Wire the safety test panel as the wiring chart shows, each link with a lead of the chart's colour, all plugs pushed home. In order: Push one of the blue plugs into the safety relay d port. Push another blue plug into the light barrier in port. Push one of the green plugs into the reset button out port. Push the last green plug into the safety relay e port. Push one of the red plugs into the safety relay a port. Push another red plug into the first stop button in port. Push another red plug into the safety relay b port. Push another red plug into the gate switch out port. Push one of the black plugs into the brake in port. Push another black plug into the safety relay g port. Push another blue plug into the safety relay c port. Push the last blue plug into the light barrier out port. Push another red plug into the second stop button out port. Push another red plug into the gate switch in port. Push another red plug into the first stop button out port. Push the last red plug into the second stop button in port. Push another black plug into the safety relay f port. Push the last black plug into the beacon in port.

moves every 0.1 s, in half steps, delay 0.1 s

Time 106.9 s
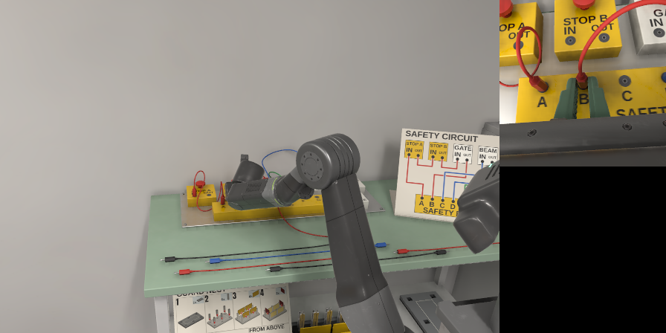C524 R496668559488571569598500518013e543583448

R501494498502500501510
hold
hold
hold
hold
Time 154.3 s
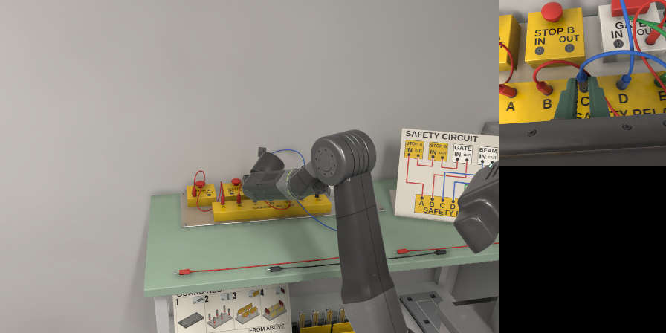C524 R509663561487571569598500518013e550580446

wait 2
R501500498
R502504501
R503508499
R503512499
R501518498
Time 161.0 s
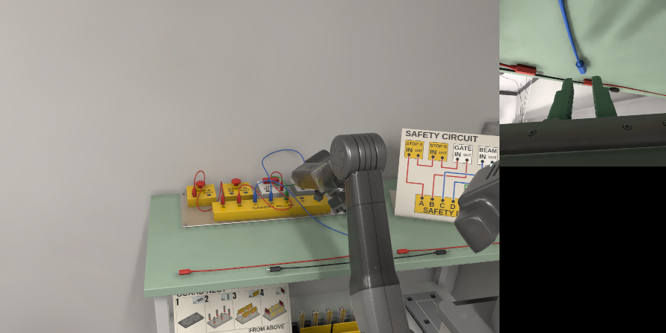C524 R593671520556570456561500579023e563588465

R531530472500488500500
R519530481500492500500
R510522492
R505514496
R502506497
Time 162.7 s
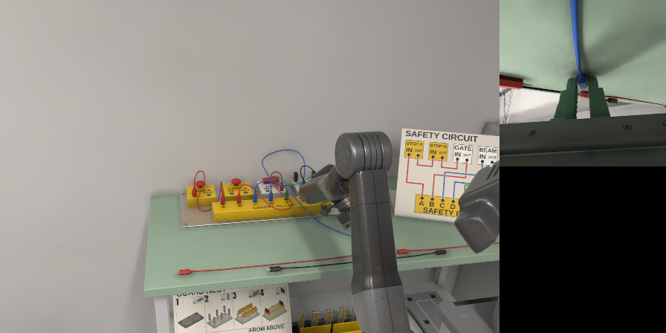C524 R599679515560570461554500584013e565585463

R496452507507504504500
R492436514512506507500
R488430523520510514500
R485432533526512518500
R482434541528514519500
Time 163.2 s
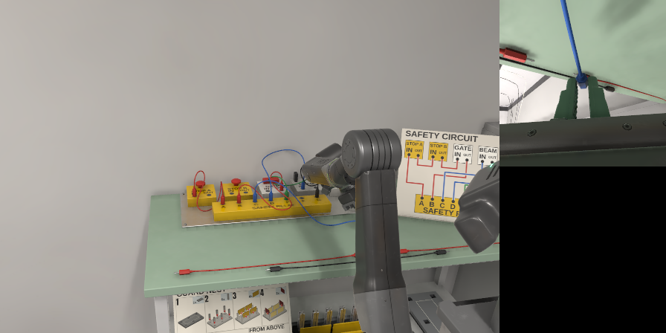C524 R597664519551579466559495580013e567582456

R479438543530514520500
R476444548531514519500
R474448555531514519500
R472452558530514520500
R474456559530514520500
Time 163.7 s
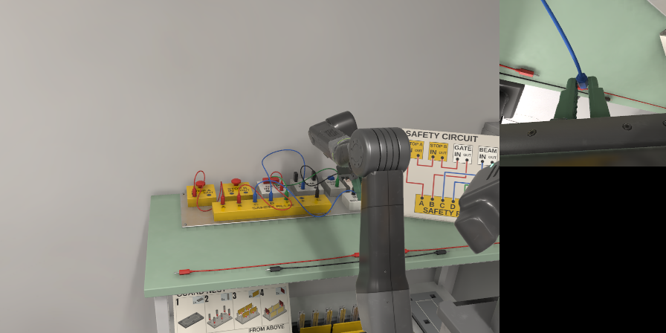C524 R591649533533593485571486569013e569579451

R471462560530514520500
R469472563532514521500
R469486568532514521500
R468498569533516520500
R467504571531516519500
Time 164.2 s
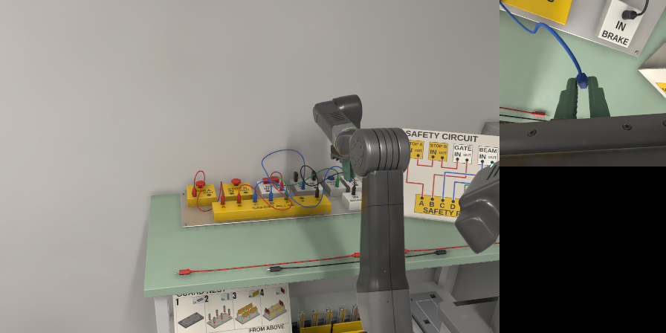C524 R583642551514599509582484554013e570580453

R467504571530514520500
R467506571532514521500
R466506573533514520500
R466504573533514520500
R467508571532514521500
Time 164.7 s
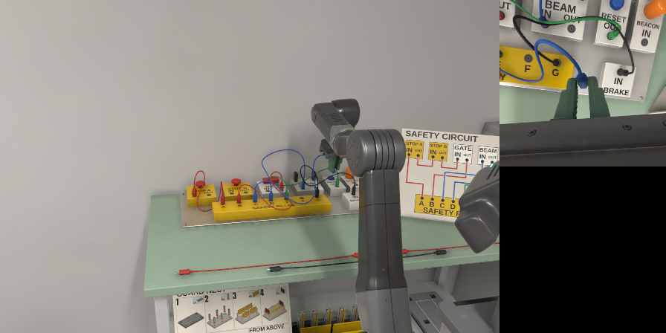C524 R573643571499594535592486538013e570582457

R469516563532514521500
R474528555533514520500
R480546541531514519500
R484560530528514519500
R490564517524510514500
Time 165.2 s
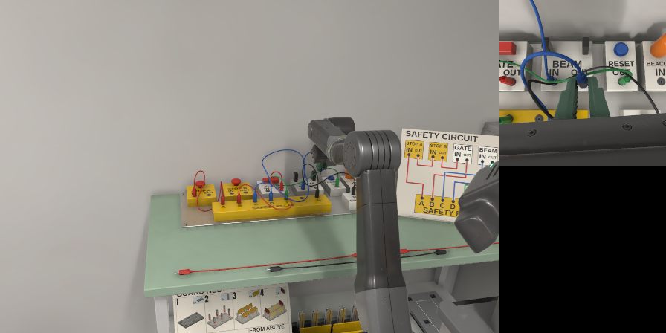C524 R567651586490579560597496522013e569584460

R494560510517506510500
R496544502509504505500
R500526500503502502500
R499510497
hold
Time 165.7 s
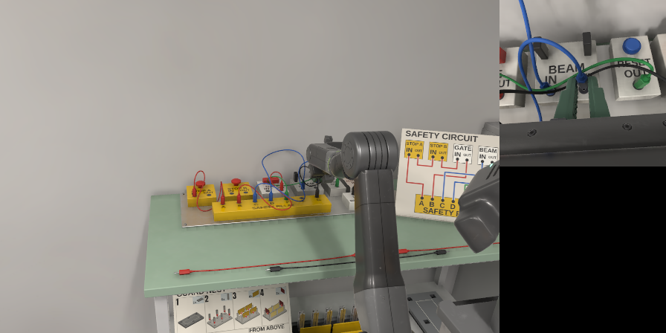C524 R565663589488571569598500517013e568585462

hold
hold
R500502496
R500504496
R499508497
R501512498
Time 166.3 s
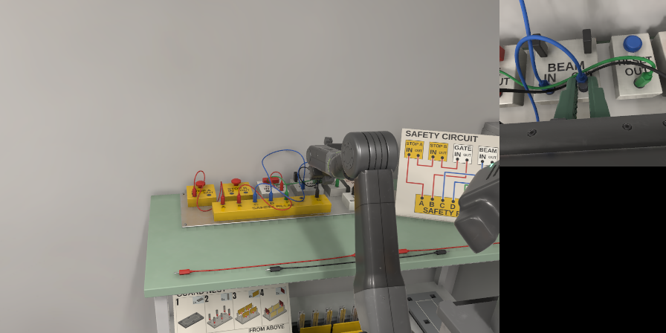C524 R565664588488571569598500518013e568585463

R501518498
R501524498
R501528498
R501526498
R501526498
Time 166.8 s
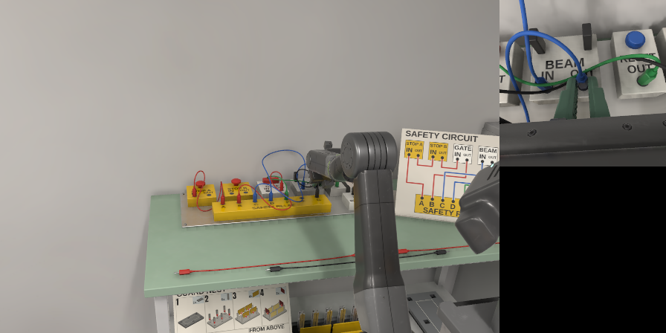C524 R565667588487570570598500518013e568586464

R501518498
R499506497
R499496497
hold
R500494496
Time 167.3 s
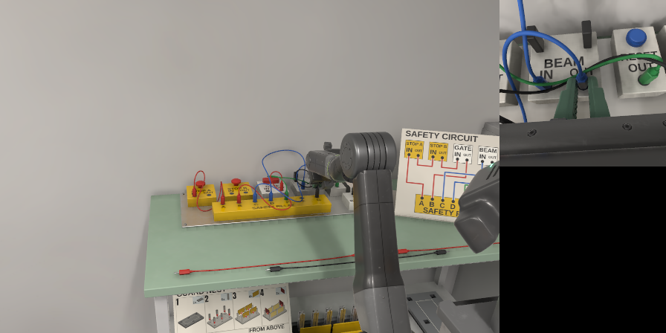C524 R565668588488571569598500517013e568586464

hold
hold
R502494497500500500510
hold
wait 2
R499498497
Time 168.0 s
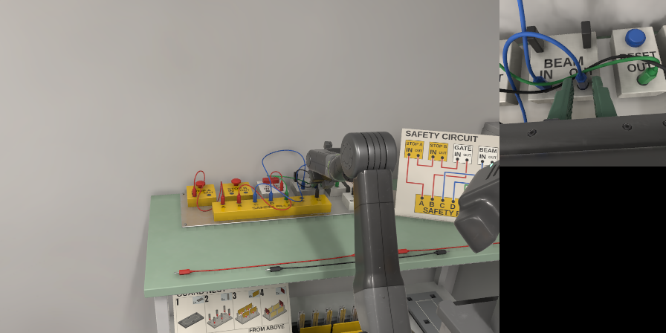C524 R566668588488571569598500518022e568586464

R498500499
R500494496
R502484489
R503466479
R504448465500504504500
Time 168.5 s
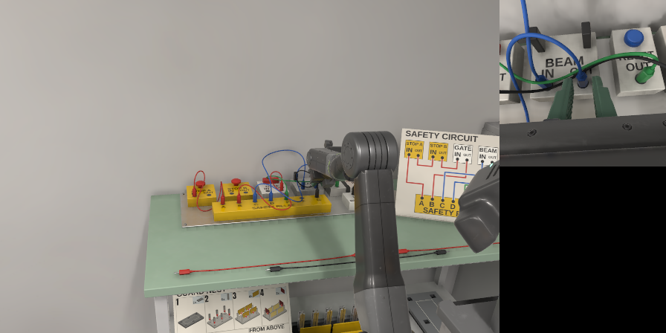C524 R566666587488572569598500518023e568585463

R507432453499510509500
R511426443498516515500
R511424439495520520500
R513424436496524523500
R520432432496524523500
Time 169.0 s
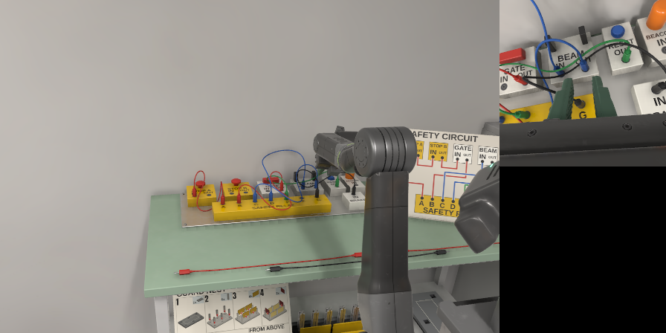C524 R568647573488571569599513504023e571577447

R530446427494524525500
R542462423494526525500
R551474419496526526500
R554484418494524525500
R555490424493524524500
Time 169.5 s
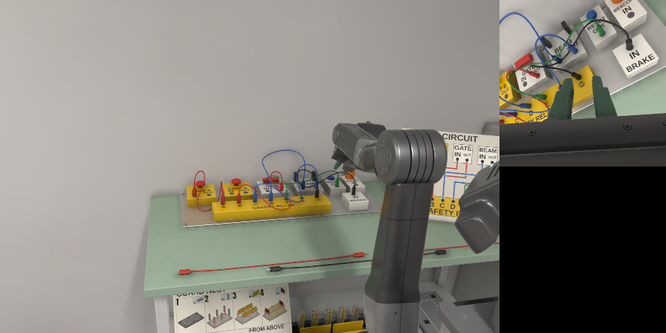C524 R578636553487571569592535481023e575571425

R551500435487522522500
R546510446480518521500
R541520459476516521500
R538526467473514519500
R536528471470512519500
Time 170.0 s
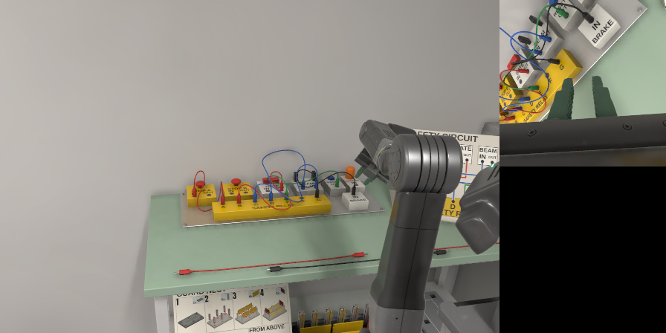C524 R591638538484578560577548458023e577569415

R535528469470512519500
R535528469472512520500
R536526471472512520500
R536528471470512519500
R536528471470512519500
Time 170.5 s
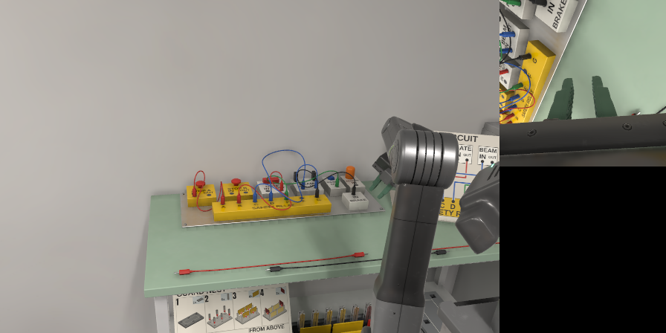C524 R601646530474588540562547438023e580570422

R536526471472512520500
R536526468472512520500
R536526468470512519500
R535528469470512519500
R536528471472512520500
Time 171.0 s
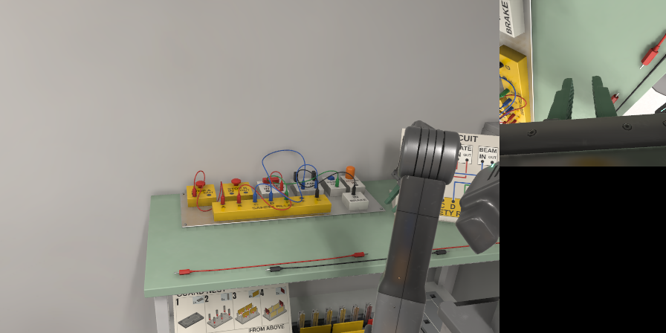C524 R610653522460590519546538420023e586573433

R535526469472512520500
R535526469472512520500
R535528469470512519500
R534528471470512519500
R531528472472512520500
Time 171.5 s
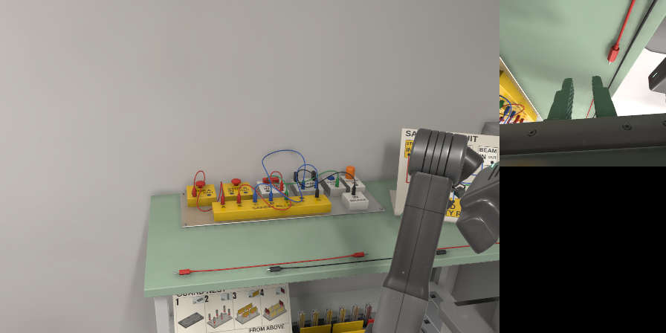C524 R620661514445583501530521407023e597578444

R531528472472512520500
R531528472473512519500
R523524477479510515500
R515516483485506510500
R508508491491502507500
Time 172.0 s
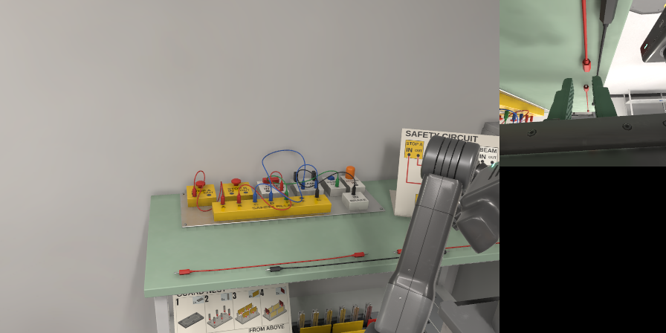C524 R628668508431572490518503402023e608585453

hold
R499500497
hold
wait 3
R497498498
hold
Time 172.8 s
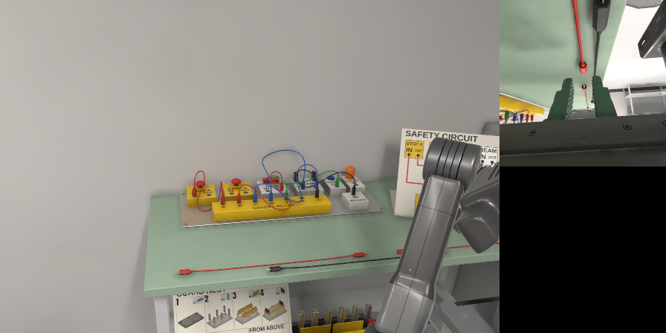C524 R629669507430570488518501402023e610587454

hold
R498498499
hold
R497500498
R486504496
R473510495
R455520494
R444528492500498500500
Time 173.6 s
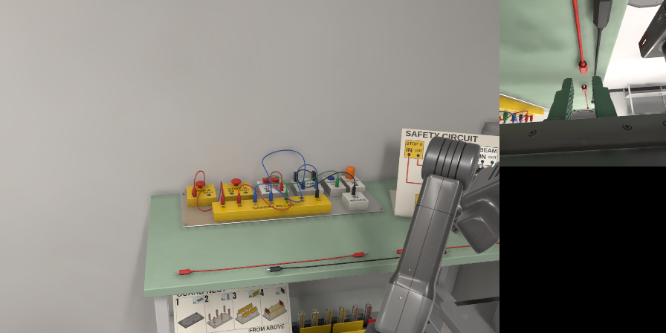C524 R626670507430570488518501402023e609586454

R453530493
R471528494
R486522496
R492514498
R497506498
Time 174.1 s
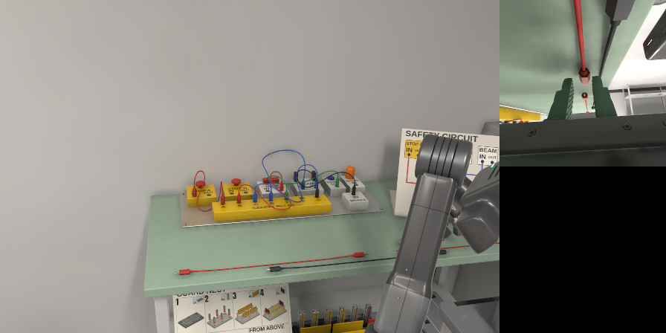C524 R616678505430570487519501402023e605585454

hold
hold
R498498499501500498477
hold
hold
hold
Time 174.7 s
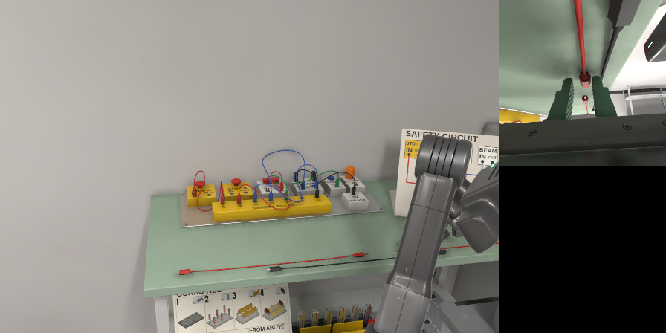C524 R616679505430570487519501402021e605585454

hold
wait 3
R498488499
R495472497500498500500
R480454495504496498500
R461444491509492493500
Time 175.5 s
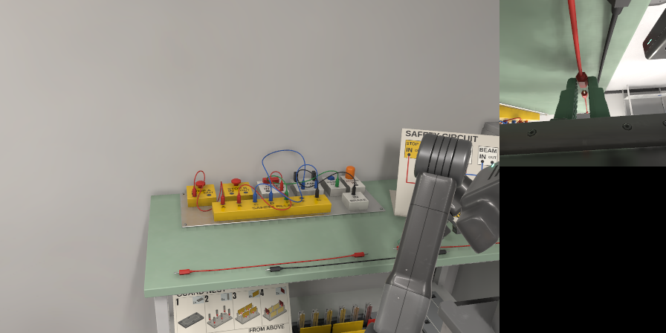C524 R615675505430571487519501402013e605584453

R438440486515486490500
R421444483520484486500
R413446482521482485500
R409448480523480486500
R406458481523480486500
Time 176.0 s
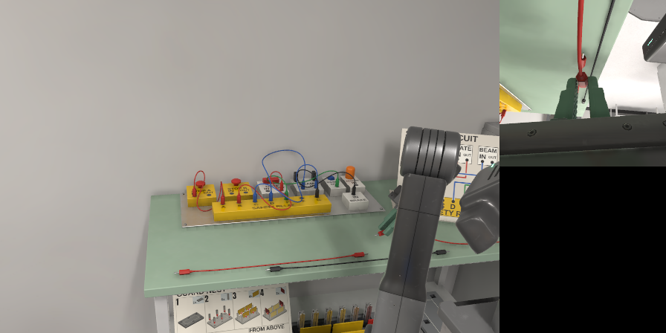C524 R596660502441580490534513407013e589574437

R404470482523482486500
R400482480523482486500
R398492479523482486500
R397498480522482487500
R397500480522482487500
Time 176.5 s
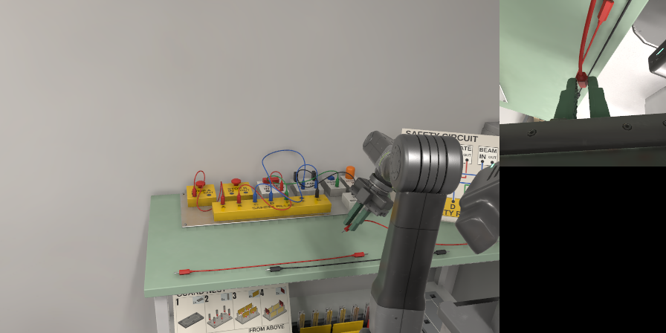C524 R570655497454589498552525418013e577569415

R397500480523480486500
R397498480523480486500
R399498486523482486500
R404496493523482486500
R415490517523482486500
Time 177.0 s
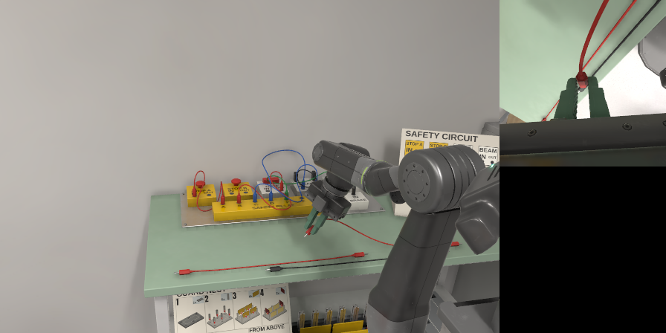C524 R542654492466594510569532435013e578569401

R432482543522482487500
R448476571522480487500
R459472587523480486500
R464470595524482484500
R464468595523482486500
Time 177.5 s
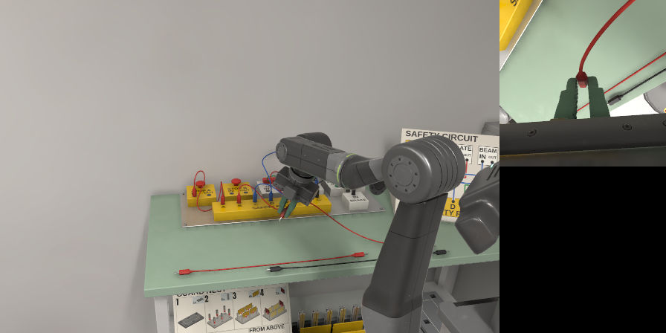C524 R527649508476594524584532456013e575569409

R464468595523482486500
R466472596523480486500
R464480595525480485500
R464488595525482485500
R463498597524482487500
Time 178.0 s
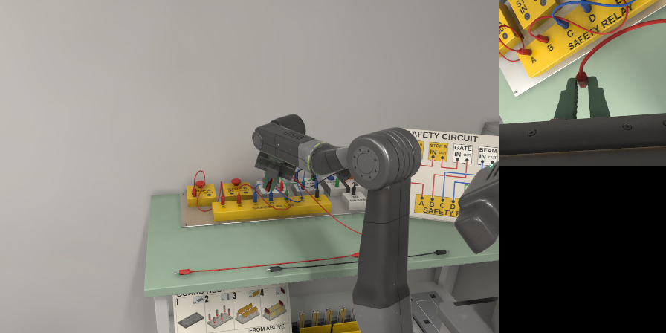C524 R517642534484590540594526478013e563572426

R465504598523480486500
R465508598523480486500
R463508597524482487500
R465514593525482485500
R469522586525482485500
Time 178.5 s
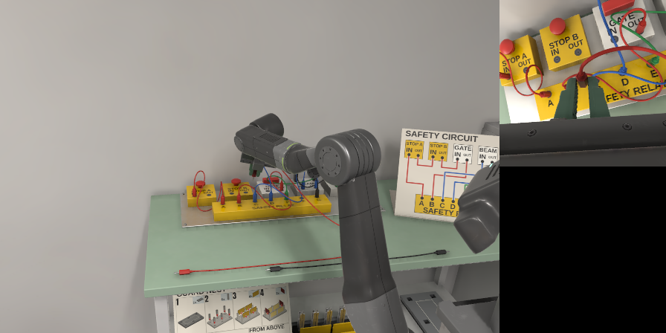C524 R507644561488582555599515499013e552579444

R474542571523482486500
R481560554522482487500
R489570533518486490500
R495566516513490494500
R500546504507494497500
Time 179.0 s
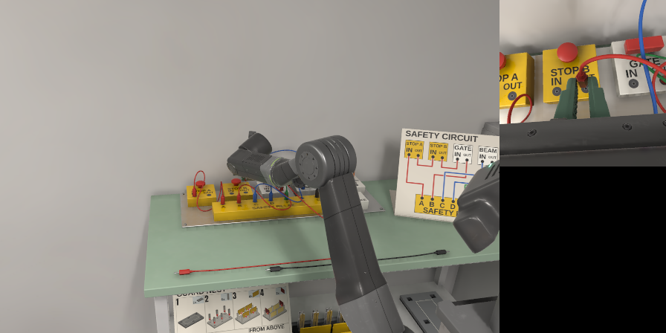C524 R501658576488573567599501516013e544587456

R502528501503498499500
R501510498
R502502497
hold
hold
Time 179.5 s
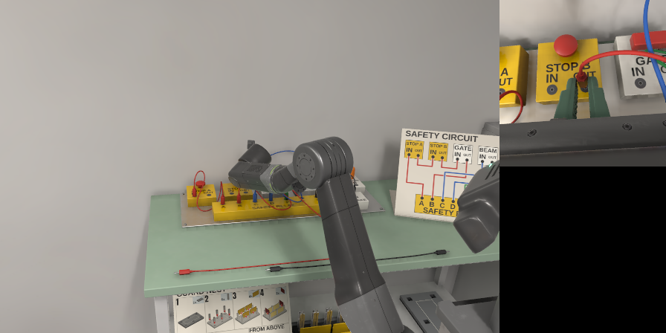C524 R501663577488571569598500518013e543588458

hold
hold
R503498499
R505498499
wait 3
R500500500
R500504500
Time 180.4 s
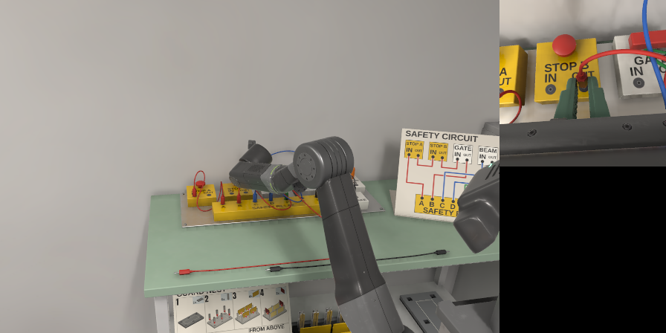C524 R501663577488572569598500518013e543588458

R501510498
R502512497
R501518498
R501522498
R501526498
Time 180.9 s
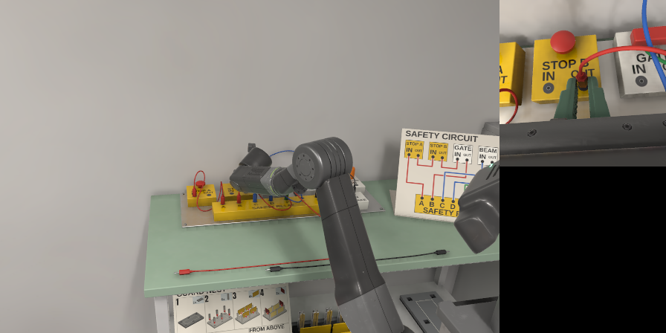C524 R501666577488571569598500517013e542589459

R501526498
R501524498
hold
R501504498497500498500
R501496498
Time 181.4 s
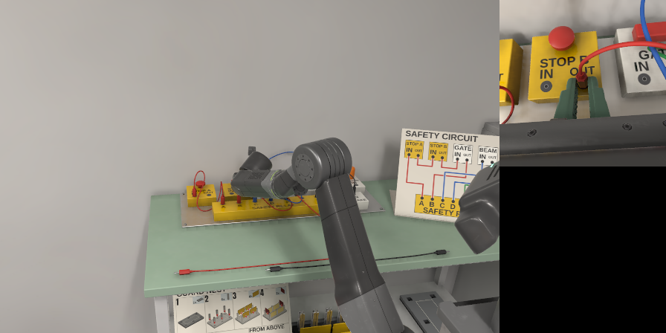C524 R501668577487570570598500518013e542590460

R501494498
hold
hold
R501494498502500501510
hold
hold
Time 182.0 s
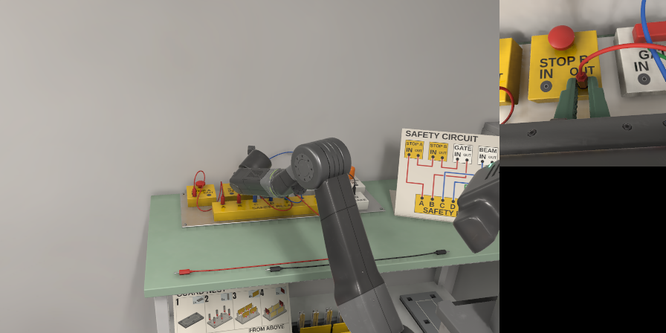C524 R501668577488572569598500517013e542590460

hold
hold
hold
R503494495
R503482488
R504464477501498498500
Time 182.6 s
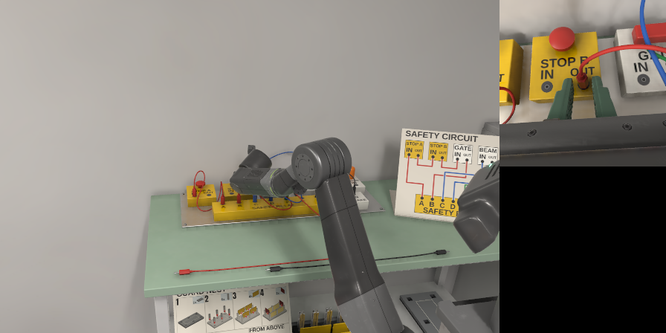C524 R501667577488571569598500518022e542589459

R507444465500494496500
R511428451502490489500
R513422440503484483500
R514422434503478479500
R517422433504476477500
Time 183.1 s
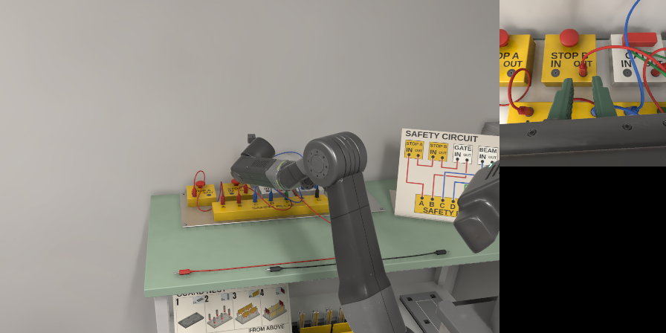C524 R503653566488571569596492525023e548581447

R528432430504478477500
R543450428502480480500
R557466425501482482500
R569476420502484485500
R574486423501488487500
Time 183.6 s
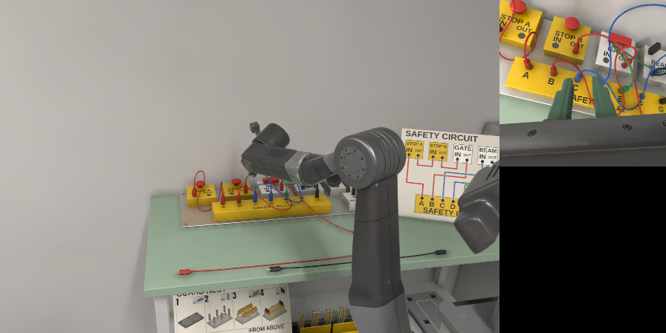C524 R512637547488571569586473543023e560573428

R571494433497490486500
R565504450489490484500
R559516472479492480500
R553524490473496479500
R548530498469498477500
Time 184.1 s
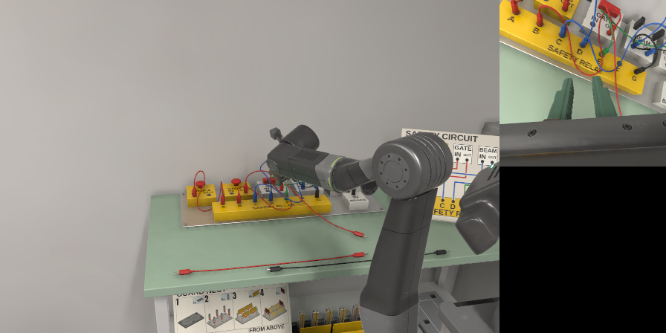C524 R530637532491577563576465554023e571570414

R548530501468498476500
R548530501467498478500
R548530501468498479500
R548528501469496477500
R550528502468496476500
